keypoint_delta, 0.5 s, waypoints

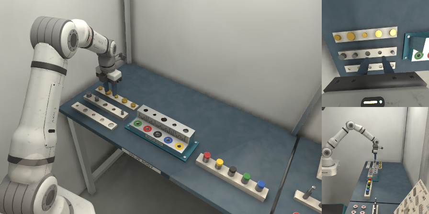R -195 736 907, 0 100 0, 83 0 -56, 37. Base. Camera 850, 3 67 74, 100 -5 0

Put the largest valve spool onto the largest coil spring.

R380543569498499501498500501 B500500500
